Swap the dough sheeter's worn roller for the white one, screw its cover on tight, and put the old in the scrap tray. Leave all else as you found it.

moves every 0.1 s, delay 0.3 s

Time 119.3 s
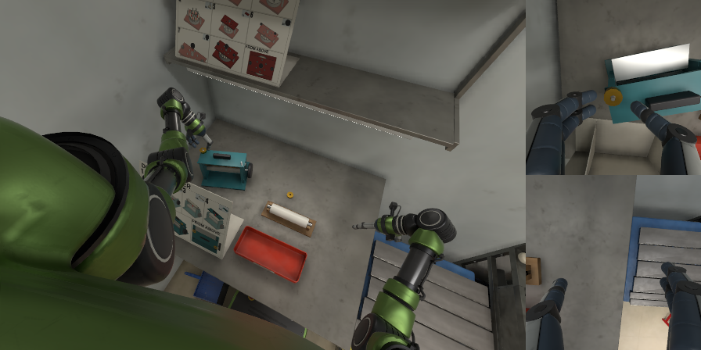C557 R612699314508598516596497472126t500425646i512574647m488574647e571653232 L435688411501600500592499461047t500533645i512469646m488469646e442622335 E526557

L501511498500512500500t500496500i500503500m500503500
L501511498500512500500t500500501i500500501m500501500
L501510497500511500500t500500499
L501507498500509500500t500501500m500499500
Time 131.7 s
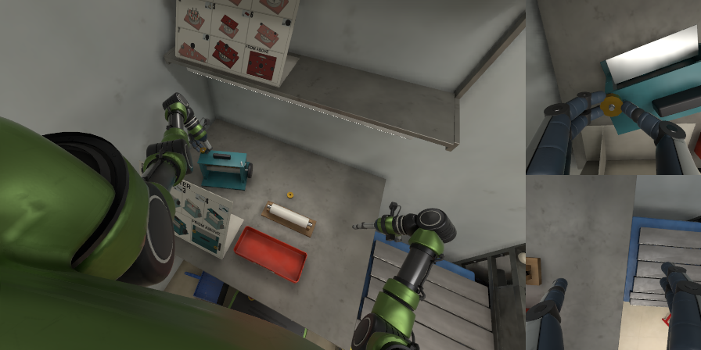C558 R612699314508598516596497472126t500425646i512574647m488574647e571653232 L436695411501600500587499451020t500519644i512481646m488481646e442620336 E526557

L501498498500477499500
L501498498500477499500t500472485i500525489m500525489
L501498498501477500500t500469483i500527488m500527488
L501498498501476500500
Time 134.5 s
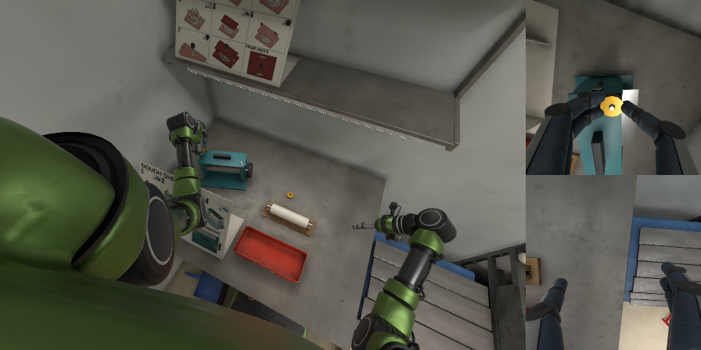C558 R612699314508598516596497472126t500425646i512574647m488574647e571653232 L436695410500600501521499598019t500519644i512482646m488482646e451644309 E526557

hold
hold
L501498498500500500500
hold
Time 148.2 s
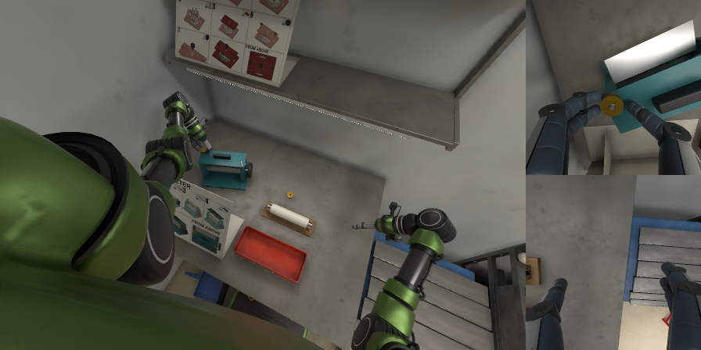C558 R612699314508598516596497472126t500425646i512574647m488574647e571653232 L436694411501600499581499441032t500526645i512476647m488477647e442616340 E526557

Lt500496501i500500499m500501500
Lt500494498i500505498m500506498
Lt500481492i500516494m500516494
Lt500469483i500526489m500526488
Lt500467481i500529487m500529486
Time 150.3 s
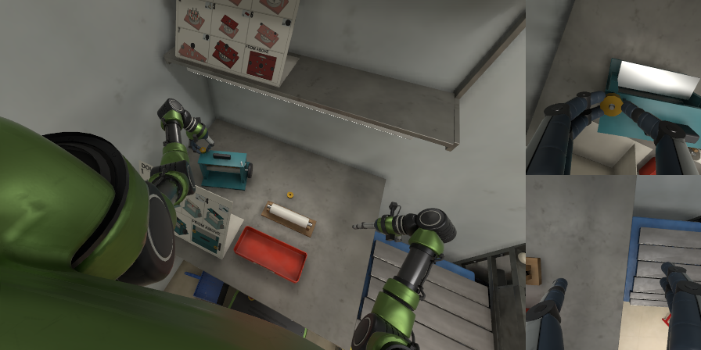C558 R612699314508598516596497472126t500425646i512574647m488574647e571653232 L436694410501600500600499503020t500519644i512481646m488482646e443629328 E526557

L500498498501477500500
L500498498501477499500
L500498498501477499500
L500497498500477500500
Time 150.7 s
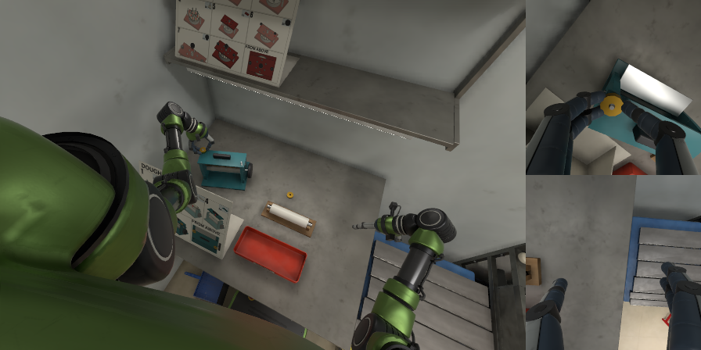C558 R612699314508598516596497472126t500425646i512574647m488574647e571653232 L436694410500600500594500533020t500519644i512481646m488482646e444635322 E526557

L500497498500477500500
L500498498500477500500
L500498498500477500500
L500498498500477500500
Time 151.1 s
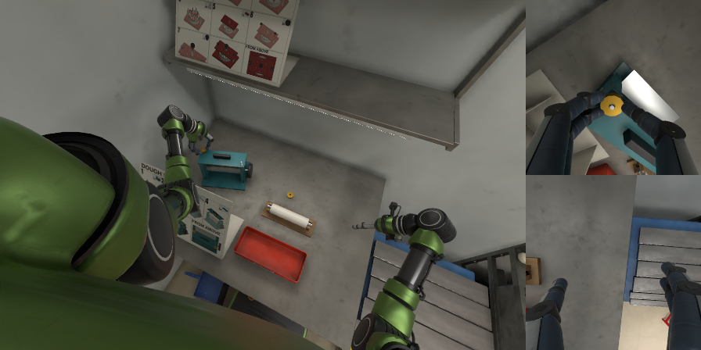C558 R612699314508598516596497472126t500425646i512574647m488574647e571653232 L436694410501600501584499555020t500519644i512481646m488482646e445637318 E526557

L500498498501477500500
L500498498501477500500
L500498498501477500500
L500498498500477500500
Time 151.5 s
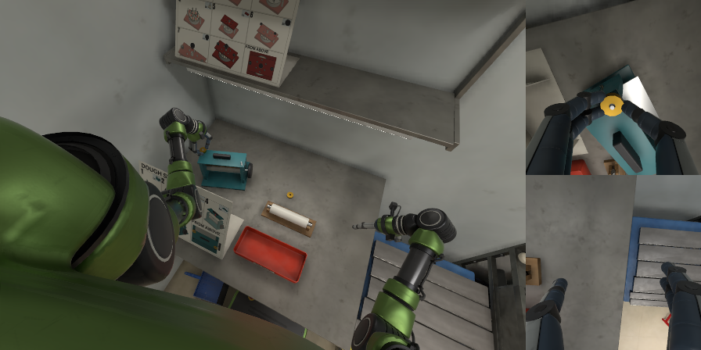C558 R612699314508598516596497472126t500425646i512574647m488574647e571653232 L436694410501600500563499577020t500519644i512481646m488483646e447641313 E526557

L500498498500477500500
L500498498500477500500
L500498498500477500500
L500498498500477500500
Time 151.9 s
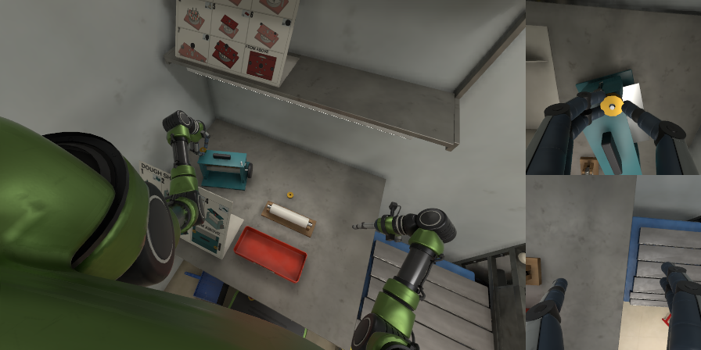C558 R612699314508598516596497472126t500425646i512574647m488574647e571653232 L436694410501600501540499592020t500519644i512481646m488483646e449643310 E526557

L500498498500477501500
L500498498500480501500
L500498498501483501500
hold
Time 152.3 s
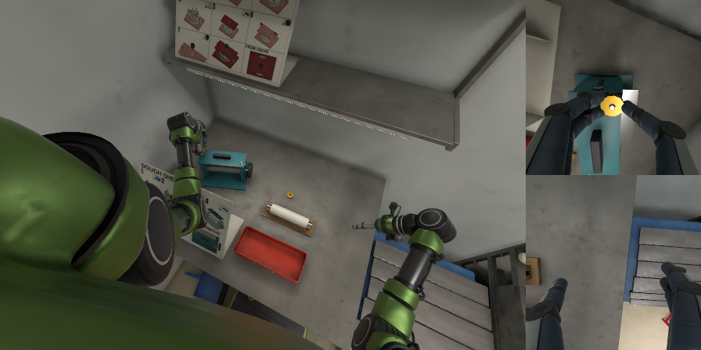C558 R612699314508598516596497472126t500425646i512574647m488574647e571653232 L436694410501600500517499598020t500519644i512481646m488483646e451644309 E526557

L500498498501495500500
hold
hold
hold
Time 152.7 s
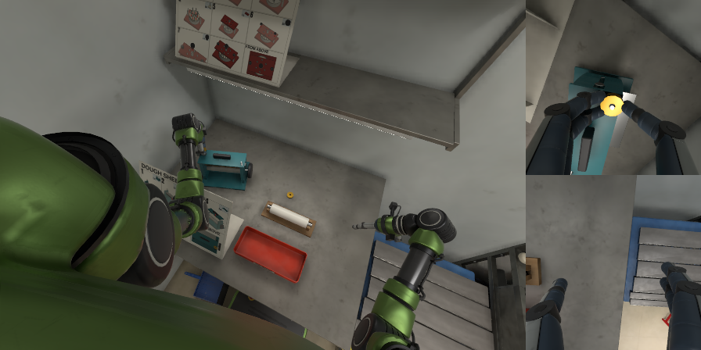C558 R612699314508598516596497472126t500425646i512574647m488574647e571653232 L436694410500600501499499600020t500519644i512481646m488483646e452644308 E526557

Lt500483493i500516495m500514495
Lt500501500i500501500m500501500
Lt500501500i500499500m500499500
Lt500502500i500497500m500497500
Lt500502500i500496500m500496500
Lt500507500i500492500m500491500
Lt500508501
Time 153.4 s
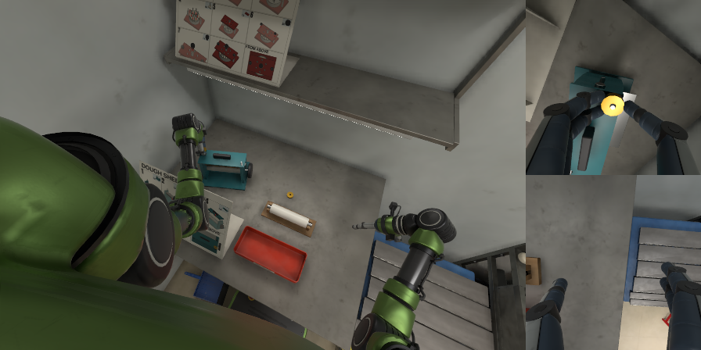C557 R612699314508598516596497472126t500425646i512574647m488574647e571653232 L436694410500600501499499600026t500523645i512479647m488480646e452644308 E526557

Lt500505501
hold
hold
L500499498500504500500m500499500
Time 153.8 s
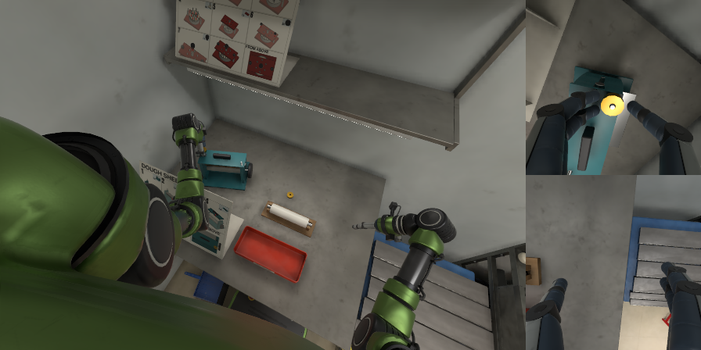C557 R612699314508598516596497472126t500425646i512574647m488574647e571653232 L436694410500600501499499600040t500530645i512472647m488472646e452644308 E526557

L501499498500511500500
L501499498500521500500
L500499498500531500500
L500499498500537500500
L500499499500541500500
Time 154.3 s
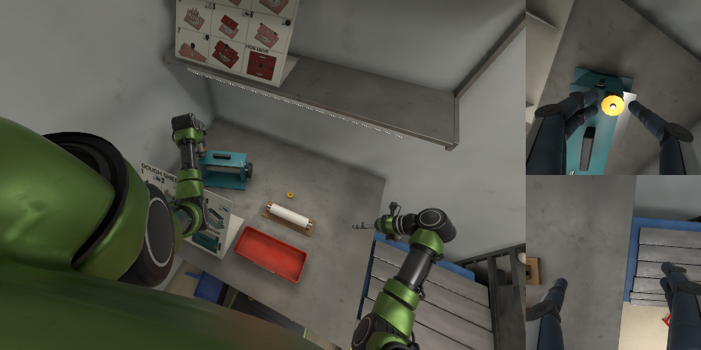C557 R612699314508598516596497472126t500425646i512574647m488574647e571653232 L436694410500600501506499600041t500530646i512471647m488471646e452644308 E526557

L500498499500541499500
L500498500500542499500
L500498499500541499500
L500498499501541500500
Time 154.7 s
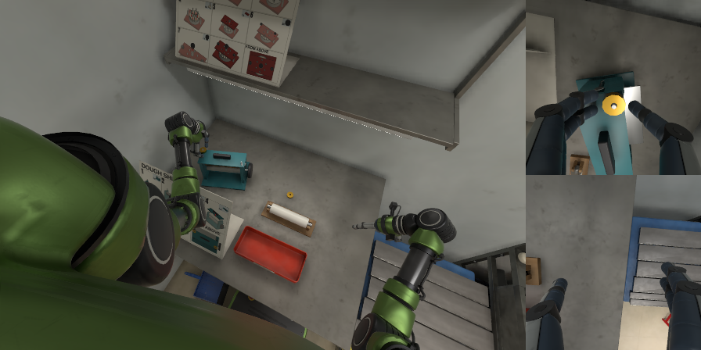C557 R612699314508598516596497472126t500425646i512574647m488574647e571653232 L436694410500600501547500588041t500530646i512471647m488471646e449642312 E526557

L500498499501541500500
L500499499500542500500
L500499499500542500500
L500498499500541500500
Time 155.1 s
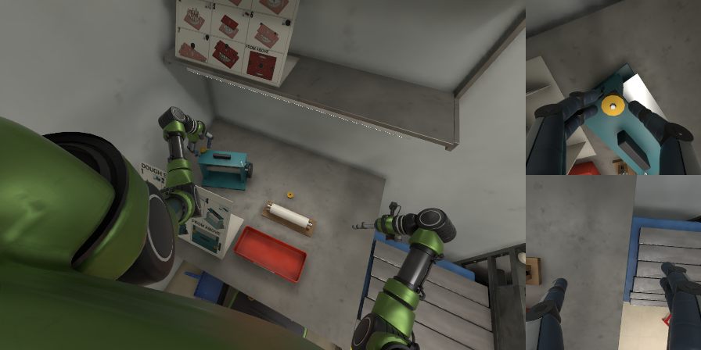C557 R612699314508598516596497472126t500425646i512574647m488574647e571653232 L436694410500600501583499556041t500530646i512471647m488471646e445638318 E526557

L500498499500541499500
L501498499499541500500
L501498498499541500500
L501498498500541500500
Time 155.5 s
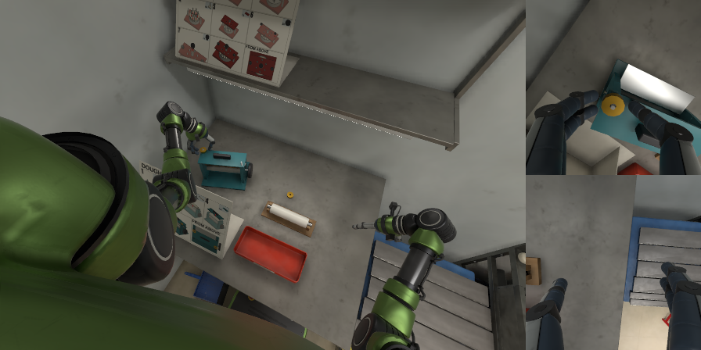C557 R612699314508598516596497472126t500425646i512574647m488574647e571653232 L435694410500600501599499516041t500530646i512471647m488471646e443632325 E526557

L501498498500538500500
L502498497500531500500
L502498497499522500500
hold
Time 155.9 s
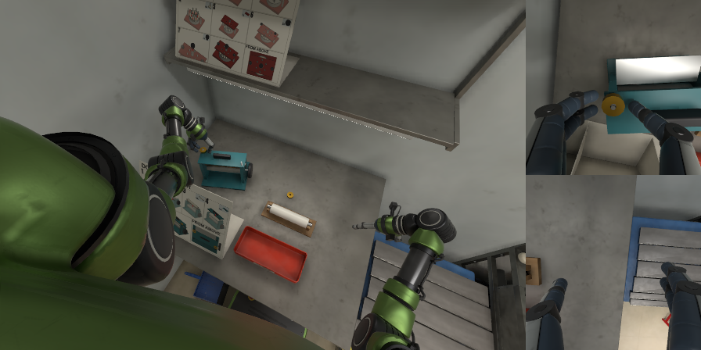C558 R612699314508598516596497472126t500425646i512574647m488574647e571653232 L435694411501600500593499463041t500530646i512471647m488471646e442621336 E526557

hold
L500499498500501500500
hold
hold
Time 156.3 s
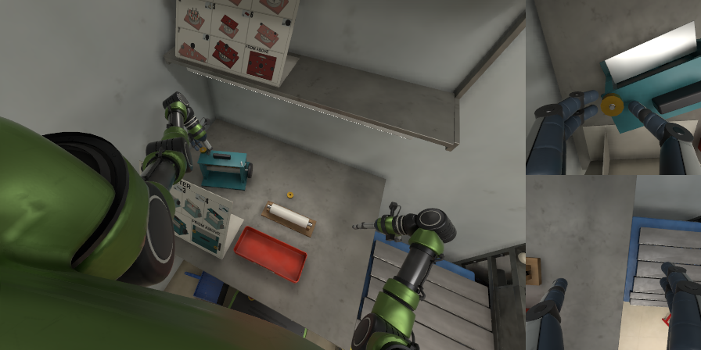C558 R612699314508598516596497472126t500425646i512574647m488574647e571653232 L436694411501600499581499441041t500530646i512471647m488471646e442616340 E526557

Lt500496500i500504500m500504500
L501498498t500495500i500505500m500505500
Lt500495500i500505500
Lt500495500i500505500m500505500
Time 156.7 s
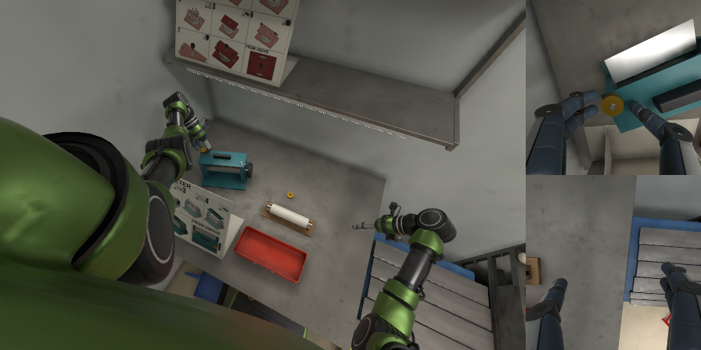C558 R612699314508598516596497472126t500425646i512574647m488574647e571653232 L435694411501600499581499441041t500530646i512471647m488471646e442616340 E526557

Lt500495500i500505500m500505500
Lt500495500i500505500m500505500
Lt500499500i500505500m500505500
Lt500499500i500501500m500501500
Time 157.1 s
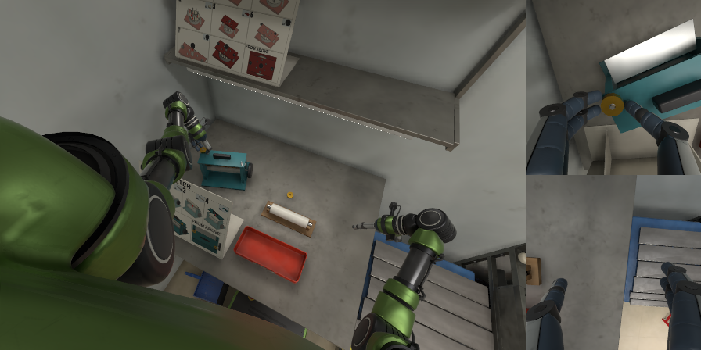C558 R612699314508598516596497472126t500425646i512574647m488574647e571653232 L436694411501600499581499441029t500523645i512477647m488477646e442616340 E526557

Lt500486494i500510496m500510496
Lt500472487i500520492m500520492
L501499498500499500500t500464479i500528487m500527487
L500498498501495500500m500527488
L500498499501491500500t500466481
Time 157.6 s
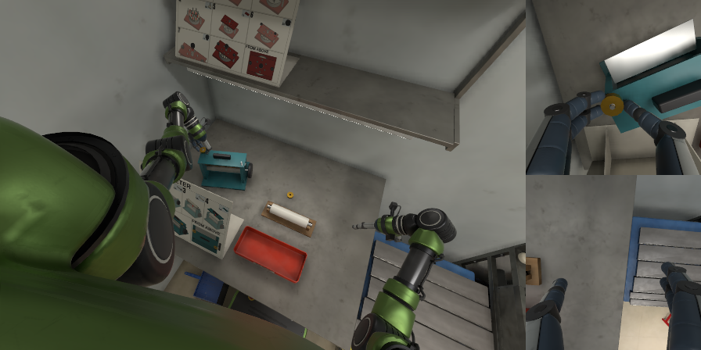C558 R612699314508598516596497472126t500425646i512574647m488574647e571653232 L436694411501600499581499441023t500521645i512481646m488481646e442616340 E526557

L500498499500485500500
L500498498500480500500
L500498498500478500500t500470484i500523489m500525489
L500498497500477500500t500467482i500525488m500528487
